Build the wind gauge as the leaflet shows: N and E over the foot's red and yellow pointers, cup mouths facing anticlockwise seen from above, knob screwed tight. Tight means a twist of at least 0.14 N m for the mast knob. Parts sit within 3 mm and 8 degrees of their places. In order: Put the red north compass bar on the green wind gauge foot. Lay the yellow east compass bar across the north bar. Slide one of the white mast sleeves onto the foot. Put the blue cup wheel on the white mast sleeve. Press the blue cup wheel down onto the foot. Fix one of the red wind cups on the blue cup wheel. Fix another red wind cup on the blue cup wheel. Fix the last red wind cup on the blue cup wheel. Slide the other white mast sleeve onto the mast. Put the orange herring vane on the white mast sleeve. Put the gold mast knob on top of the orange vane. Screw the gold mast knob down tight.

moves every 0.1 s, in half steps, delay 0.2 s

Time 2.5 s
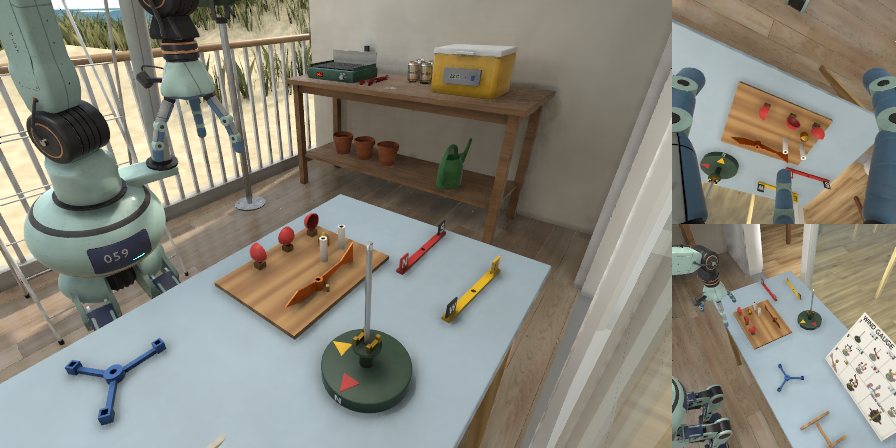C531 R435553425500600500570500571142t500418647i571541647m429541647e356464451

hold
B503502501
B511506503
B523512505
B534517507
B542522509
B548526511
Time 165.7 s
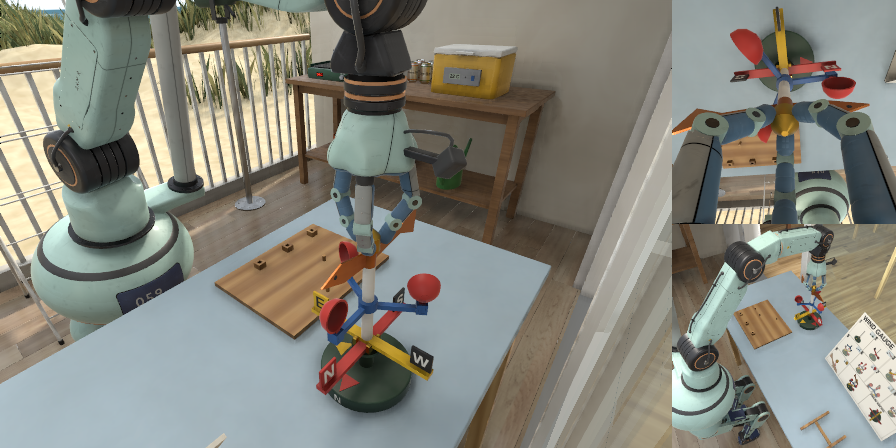C531 R511556344500600500402500482020t500483646i517507646m485510646e437486388

R500498500500526500500i472492484m522482484
R500498500500518500500
R500496500500514500500
R500500500500496500500
Ri471493483m520481484
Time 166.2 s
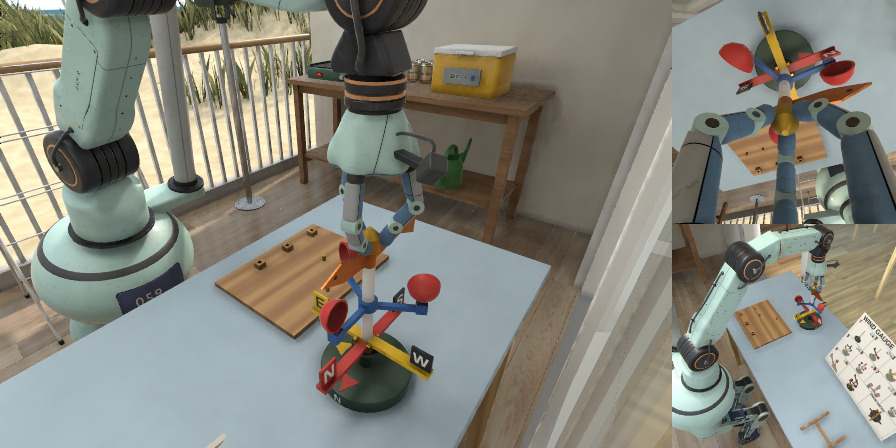C531 R511556344500600500400500504020t500483646i517507646m486511646e437486388

hold
hold
hold
R500500500500508500500
R500500500500514500500i471493483m520480484
R500500500500516500500
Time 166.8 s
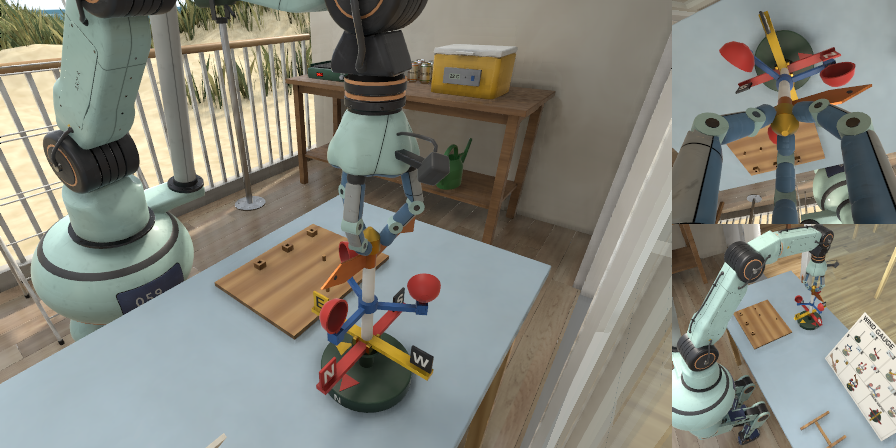C531 R511556344500600500400500501020t500483646i517508646m486511646e437486388

R500500500500516500500
Ri470494483
R500500500500504500500
hold
hold
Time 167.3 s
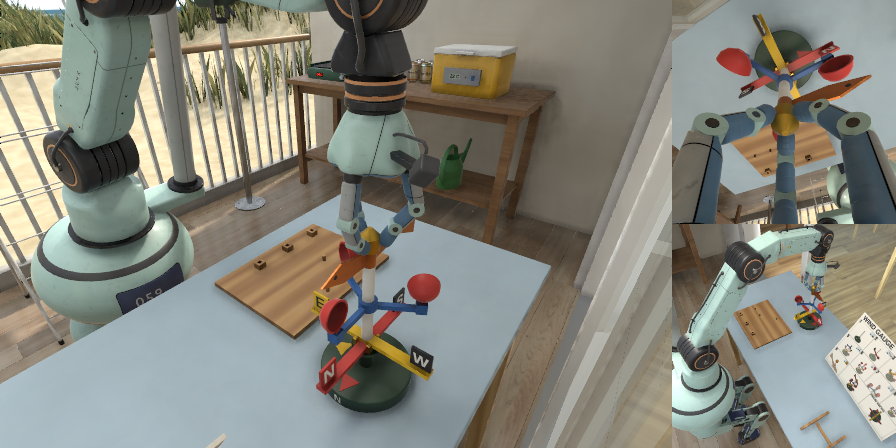C531 R511556344500600500401500511020t500483646i517508646m486510646e437486388

Rt500510496i485495493m511490494
Rt500501500i499500500m501500500
Rt500498500i501501500m498501500
Rt500496500i503502500m496501500
Rt500490500i507506500m490504500
R500500500t500481500i515511500m482508500
Rt500485500i512509500m486506500
Rt500492500i507505500
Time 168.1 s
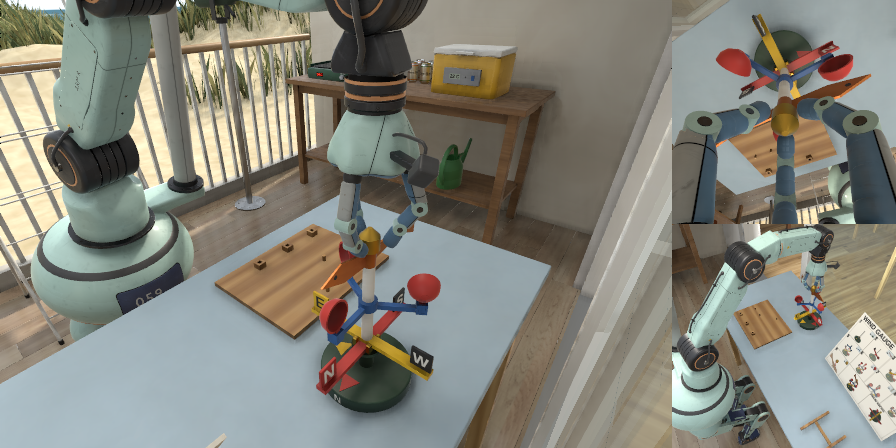C531 R511556344500600500401500511042t500471647i526513647m476516647e437486388

hold
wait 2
R500498500
R500492500
R500482500
R500472500
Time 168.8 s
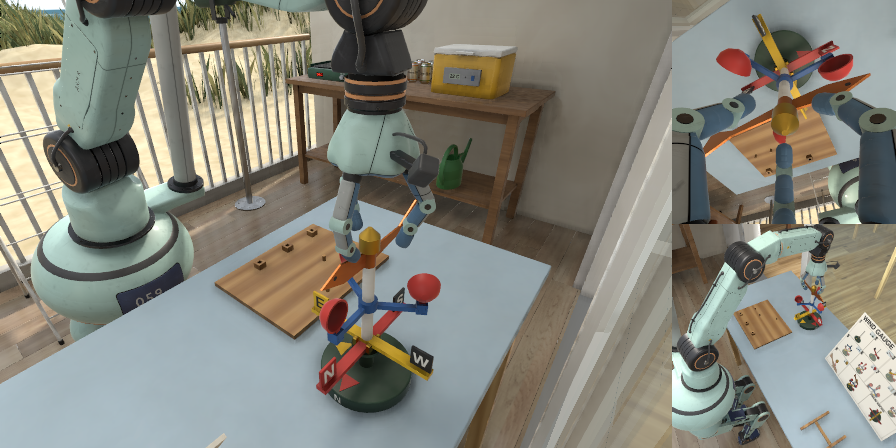C531 R511556344500600500401500511059t500462647i533518647m468519647e437486388

R497464501
R486458508
R465454519
R442454534
R422458548
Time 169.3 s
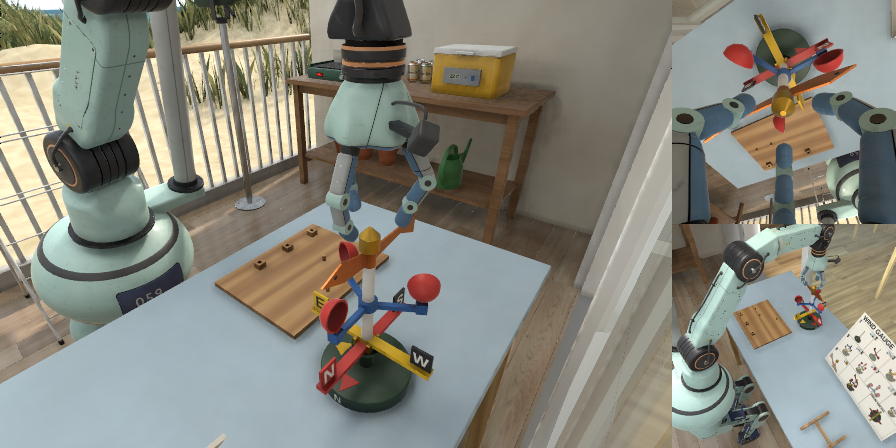C531 R509546345500600500401500511059t500462647i533518647m468519647e433482390

R417466550
R427474545
R446484535
R461496524
R478504513
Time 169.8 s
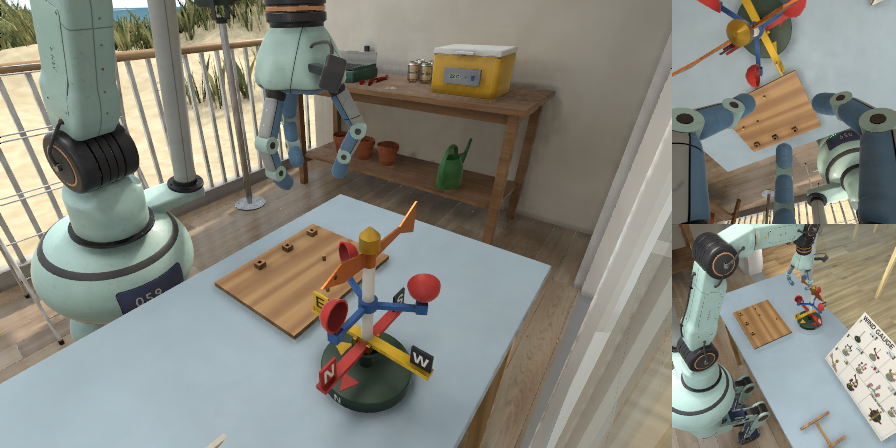C531 R490537357501600500401501511059t500462647i533518647m468519647e413469401

hold
hold
R500500500
hold
hold
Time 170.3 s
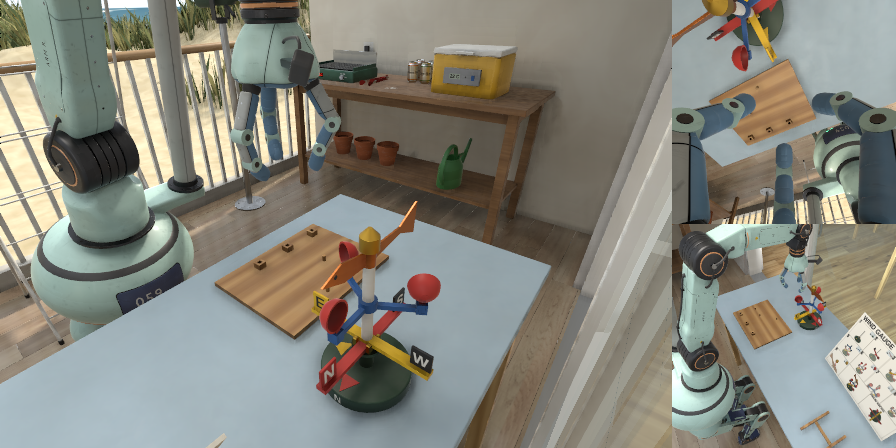C531 R486537359500600500401500511059t500462647i533518647m468519647e410468403

hold
hold
hold
hold
hold
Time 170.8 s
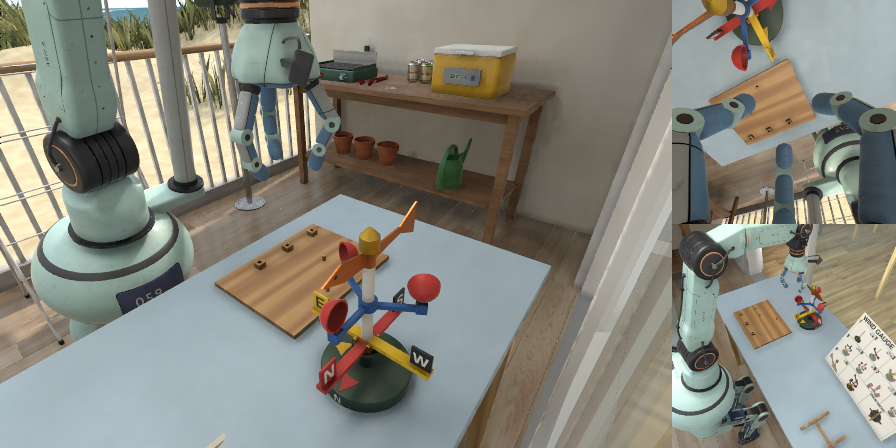C531 R485537359500600500401500511059t500462647i533518647m468519647e410468403

hold
hold
hold
hold
hold
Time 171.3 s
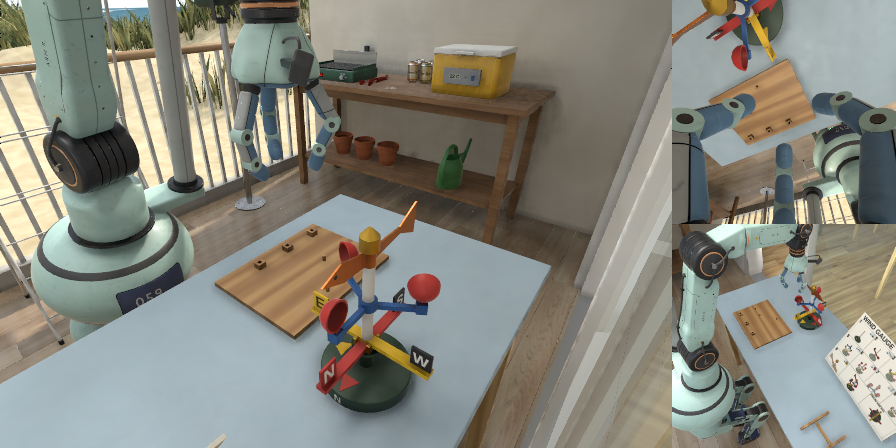C531 R485537359500600500401500511059t500462647i533518647m468519647e410468403

done
